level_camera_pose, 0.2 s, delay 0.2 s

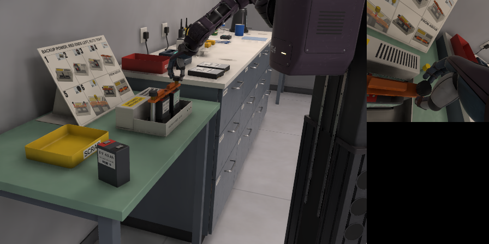R -14 335 1380, 0 100 0, -68 0 73, 36, tips 13 15 104, 20 63 105, 6 63 105, -8 34 56, -18 32 50. Base. Camera 484, 1 35 94, 100 -4 0
R497584595500600500432500573036t500500500i500500500m500500500r500500500l500500500 B500500500

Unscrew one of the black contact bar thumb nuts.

R497584595500600500432500573026t500505500i500495500m500495500r500500499
